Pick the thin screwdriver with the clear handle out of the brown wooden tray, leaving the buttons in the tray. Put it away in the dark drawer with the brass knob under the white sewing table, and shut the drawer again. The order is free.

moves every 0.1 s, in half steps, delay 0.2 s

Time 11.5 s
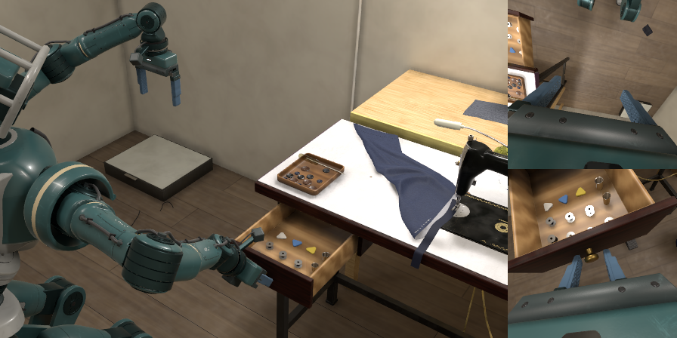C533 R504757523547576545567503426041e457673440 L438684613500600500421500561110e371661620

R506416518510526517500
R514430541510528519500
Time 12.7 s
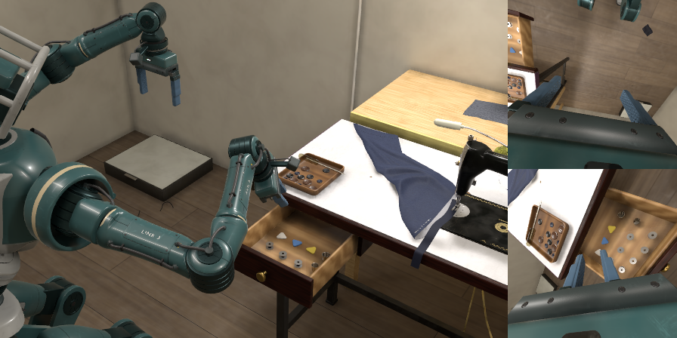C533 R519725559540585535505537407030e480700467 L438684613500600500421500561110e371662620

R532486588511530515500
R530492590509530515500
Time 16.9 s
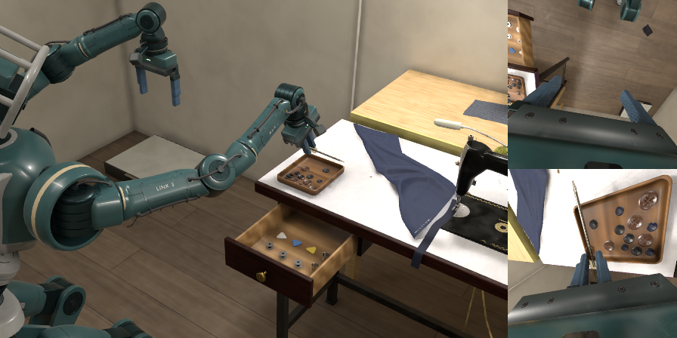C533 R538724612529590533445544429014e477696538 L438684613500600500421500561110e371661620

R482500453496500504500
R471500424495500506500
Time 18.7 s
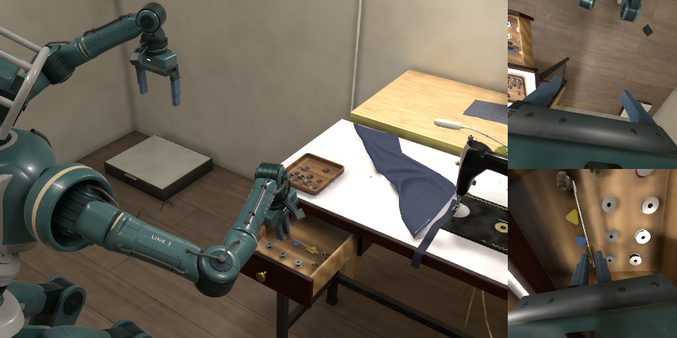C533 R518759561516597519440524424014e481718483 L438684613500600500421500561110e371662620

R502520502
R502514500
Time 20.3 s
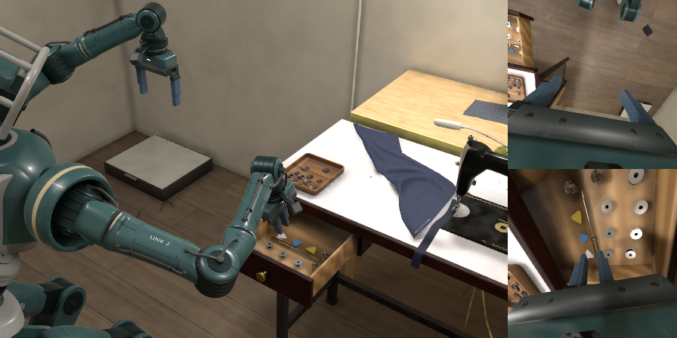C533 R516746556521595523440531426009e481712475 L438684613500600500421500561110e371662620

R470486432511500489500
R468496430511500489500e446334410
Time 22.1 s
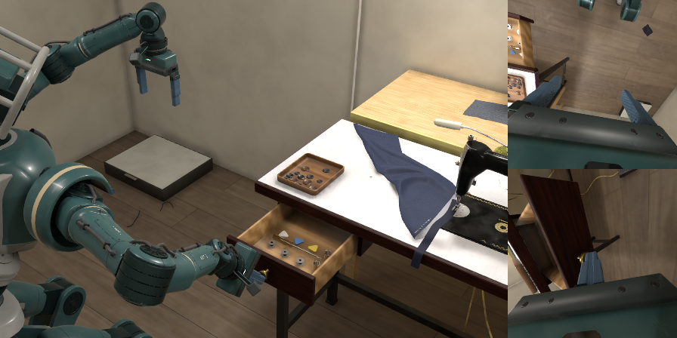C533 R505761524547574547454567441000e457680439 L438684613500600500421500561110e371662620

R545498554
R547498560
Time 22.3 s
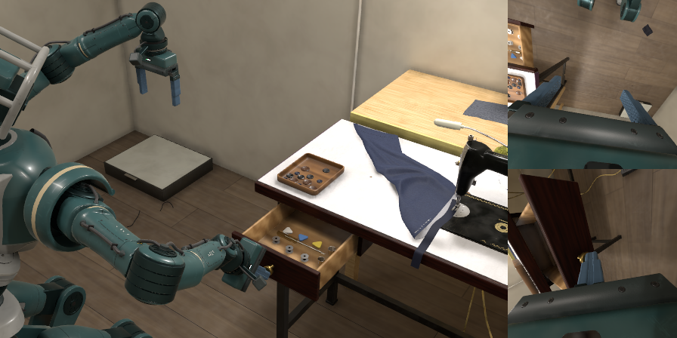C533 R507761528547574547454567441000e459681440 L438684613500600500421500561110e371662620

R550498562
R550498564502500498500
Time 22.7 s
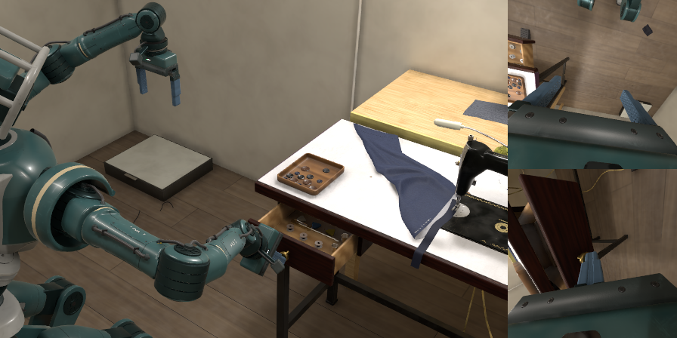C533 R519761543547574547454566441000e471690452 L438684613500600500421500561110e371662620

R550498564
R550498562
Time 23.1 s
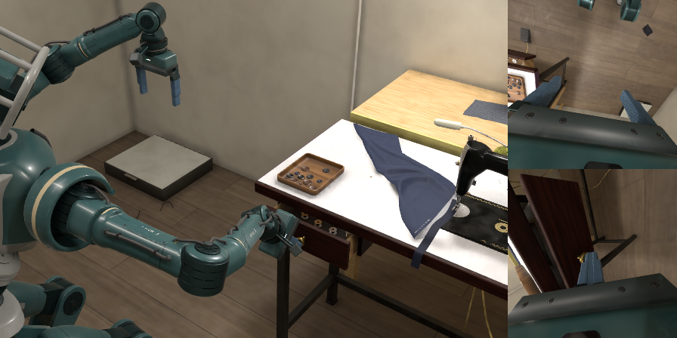C533 R529761555547574547454567441000e477696461 L438684613500600500421500561110e371662620

R527498532
R518500523
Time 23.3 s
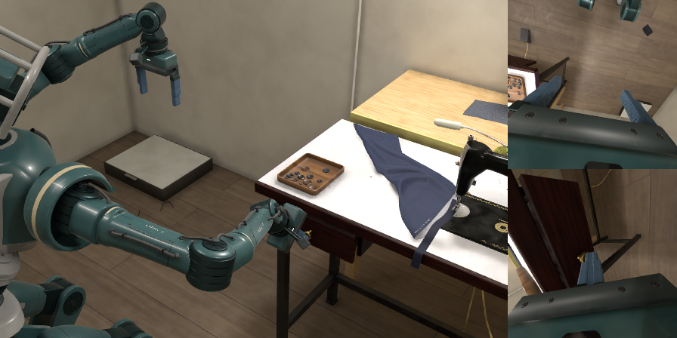C533 R534761562547574547455567441000e481699469 L438684613500600500421500561110e371662620

R511500513
hold
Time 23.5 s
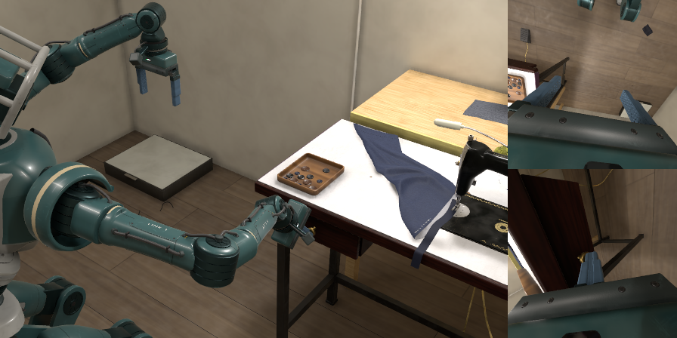C533 R536761564547574547455567441000e482700471 L438684613500600500421500561110e371662620

hold
hold
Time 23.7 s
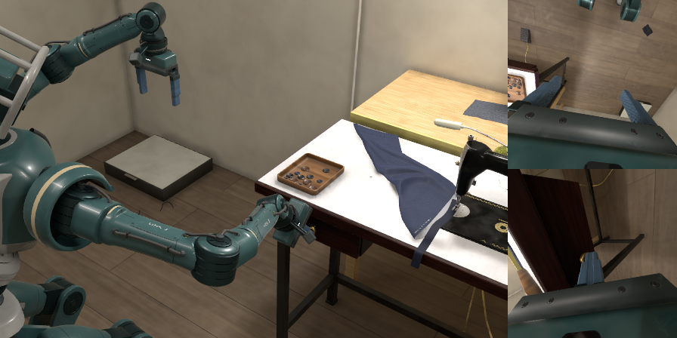C533 R536761565547574547455567441000e482701472 L438684613500600500421500561110e371662620

R495494494
R484488481502500498540
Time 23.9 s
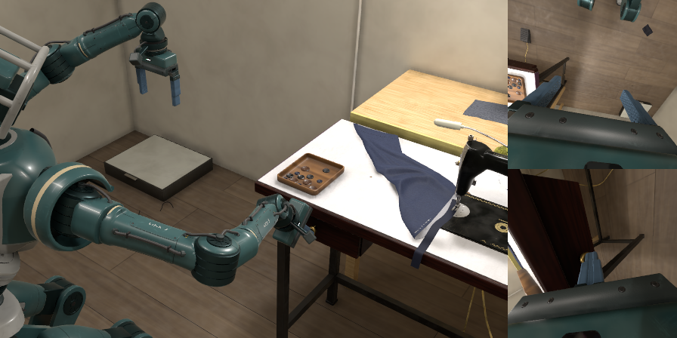C533 R536761565547574547455567441000e482701472 L438684613500600500421500561110e371662620

R471482462500500500540
R461480449500500500540
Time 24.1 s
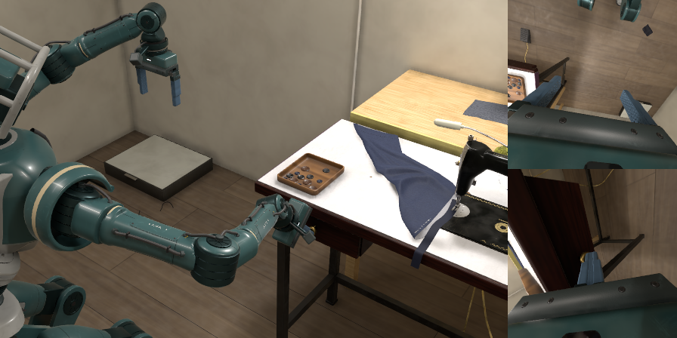C533 R535760564548574548455567441000e482700471 L438684613500600500421500561110e371662620

R459480447500500500540
R462480451500500500540
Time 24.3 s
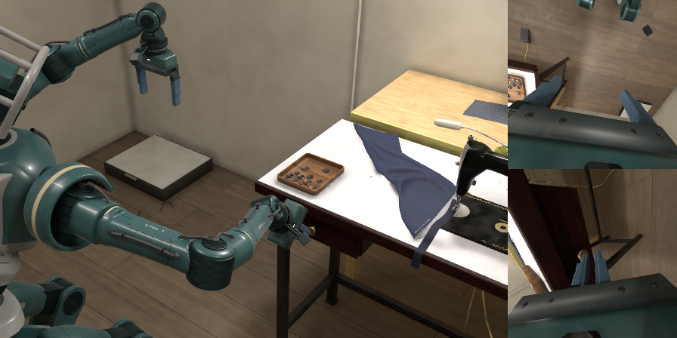C533 R532758559548574548455567441016e480698467 L438684613500600500421500561110e371662620

R471484462
R480490476
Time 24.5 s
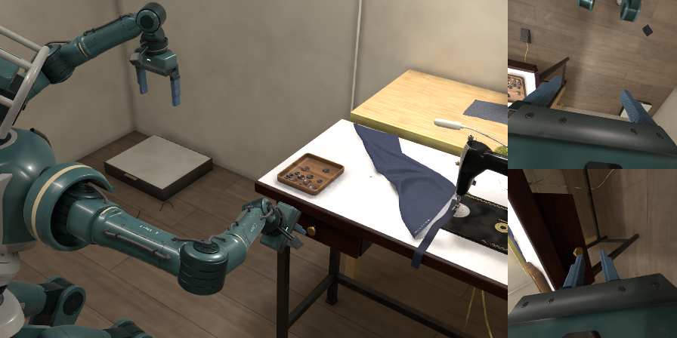C533 R526755552548574548455567441038e476693458 L438684613500600500421500561110e371662620

R491496489500500502500
R498500496
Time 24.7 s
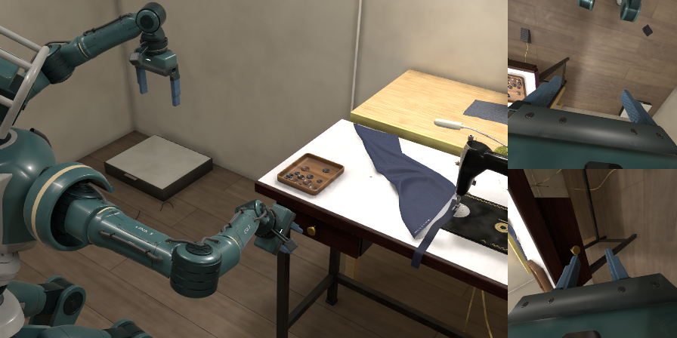C533 R524754549548574548455567441056e474692455 L438684613500600500421500561110e371662620

hold
hold
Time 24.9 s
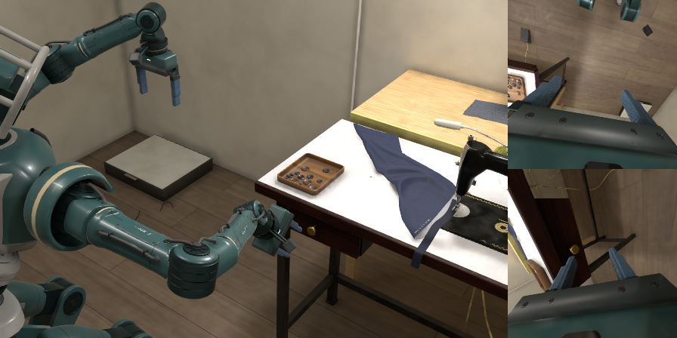C533 R524753548548574548455567441060e473691455 L438684613500600500421500561110e371662620

hold
hold
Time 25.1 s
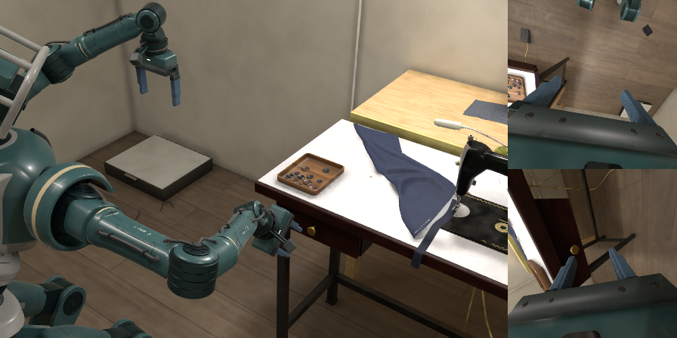C533 R524754548548574548455567441060e473691455 L438684613500600500421500561110e371662620

hold
hold
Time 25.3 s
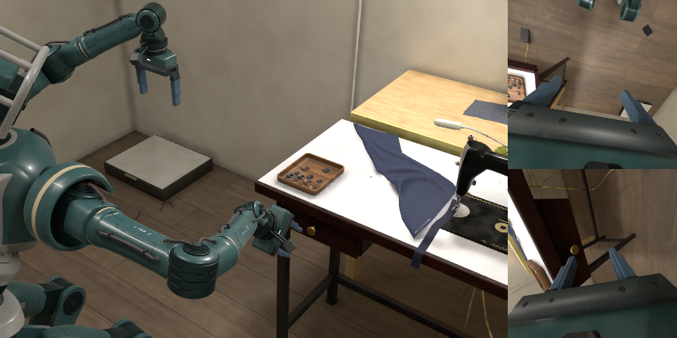C533 R524754548548574548455567441060e473691455 L438684613500600500421500561110e371662620

hold
hold
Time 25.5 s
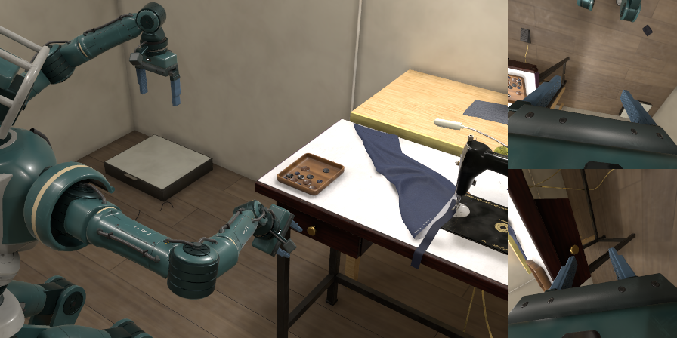C533 R524754548548574548455567441060e473691455 L438684613500600500421500561110e371662620

hold
hold
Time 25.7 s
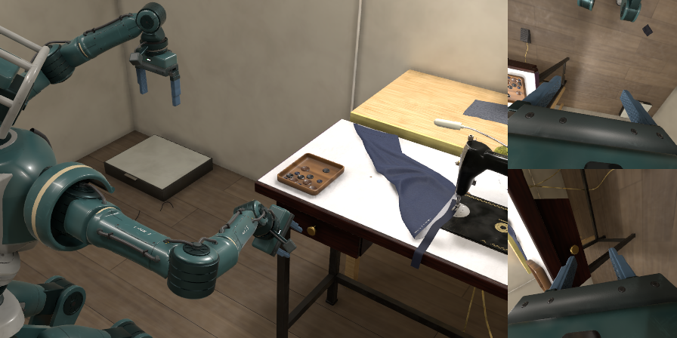C533 R524754548548574548455567441060e473691455 L438684613500600500421500561110e371662620

done
